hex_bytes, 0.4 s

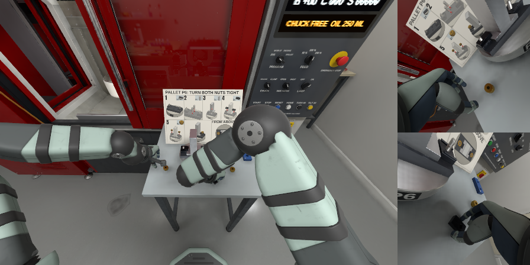R 72 567 289, 1 100 -2, 80 0 60, 17, tips 12 19 105, 13 60 106, 5 37 62, -8 33 56. L -188 503 344, -1 100 -1, -1 -1 -100, 26, tips 13 -13 104, 12 -66 106, 5 -37 62, -8 -34 55. Base. Head 0 43. Camera 1480, 0 69 72, 100 0 0

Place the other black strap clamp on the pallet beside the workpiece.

801802806800800800FFF80283780180778E803800800800800800800800800800800800800ADE800800800800800800800800800800800800800800800800800
